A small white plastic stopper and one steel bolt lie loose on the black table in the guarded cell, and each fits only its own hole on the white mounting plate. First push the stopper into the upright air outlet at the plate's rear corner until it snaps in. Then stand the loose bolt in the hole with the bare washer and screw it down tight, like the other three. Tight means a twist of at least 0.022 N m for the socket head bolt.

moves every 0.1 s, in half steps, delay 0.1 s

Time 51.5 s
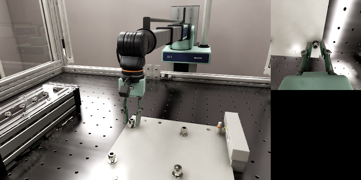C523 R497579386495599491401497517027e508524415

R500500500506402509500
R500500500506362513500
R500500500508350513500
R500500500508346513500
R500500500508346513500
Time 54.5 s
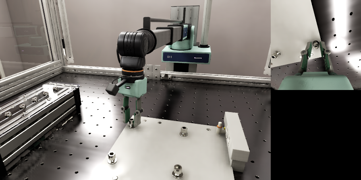C523 R497579386495599491413500550017e508524415

hold
hold
R500500500500500500496
hold
hold
R500500500499550494500
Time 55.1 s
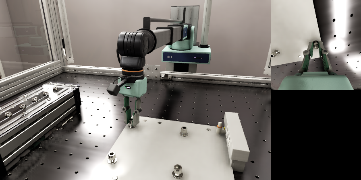C523 R497579386495599491413500549017e508524415

R500500500496600490500
R500500500494638487500
R502500500492650487500
R502500500492652487500
R502500500491654485500
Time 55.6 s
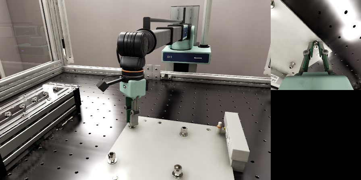C523 R497579386495600492472507596017e508524414

R500500500491654485500
R500500500491654485500
R500500500492654487500
R500500500492654487500
R502500500492654487500
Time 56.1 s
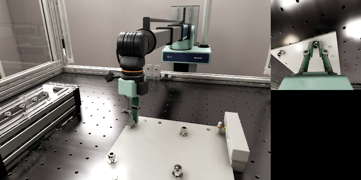C523 R497579386495600492581509558017e508524414

R502500500492656487500
R500500498491656485500
R500500498491654485500
R500500498491654485500
R500500498492654487500
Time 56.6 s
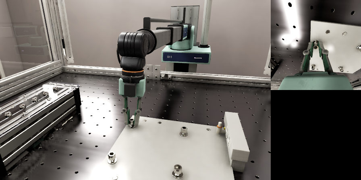C523 R497579386495600491592501462017e508524414

R500500500492654487500
R500500500491654485500
R500500500491654485500
R500500500491656485500
R500500500492656487500
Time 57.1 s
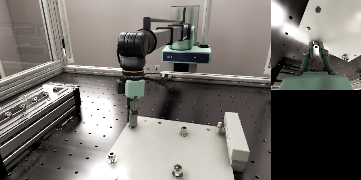C523 R497579386495600492506492400017e508524414

R500500500492654487500
R500502500490654488500
R500502500490654488500
R500502500492654487500
R500502500492648487500
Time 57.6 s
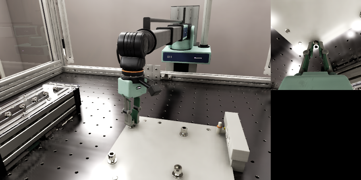C523 R497579386495600491413492452017e508524414

R500502500494616489500
R500500500497576492514
R500500500497538496510
hold
R500500500
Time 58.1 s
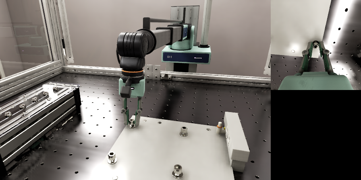C523 R497579386495599491401497516031e508524415

hold
hold
hold
hold
R500500500503450506500
R500500500506402509500
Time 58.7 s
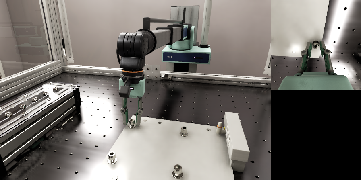C523 R497579386495599491400495503027e508524415

R500500500508364513500
R500500500508350513500
R500500500508346513500
R500500500508346513500
R500500500506346513500
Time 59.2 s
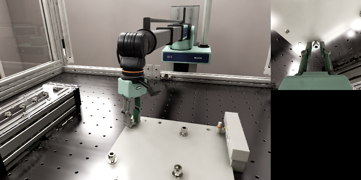C523 R497579386495600491441490420027e508524414

R500500500506346513500
R500500500506346513500
R500500500509346515500
R500500500509346515500
R500500500509344515500
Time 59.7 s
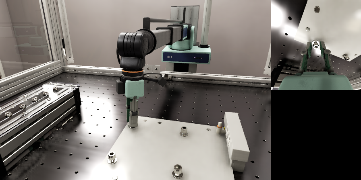C523 R497579386495599491547495412027e508524415

R500500500508344513500
R500500500508346513500
R500500500508346513500
R500500500506346513500
R500500500506346513500
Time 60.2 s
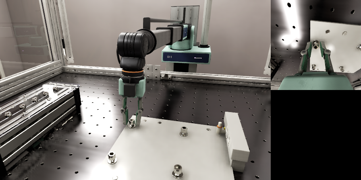C523 R497579386495600491600505504027e508524414

R500500500506346513500
R500500500509346515500
R500500500509344515500
R500500500509344515500
R500500500506346513500
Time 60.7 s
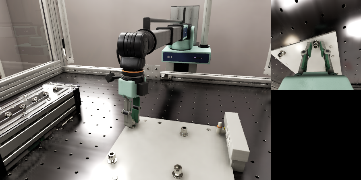C523 R497579386495600491539510592027e508524414

R500500500506346513500
R500500500506346513500
R500500500508346513500
R500500500508352513500
R500500500506384511500
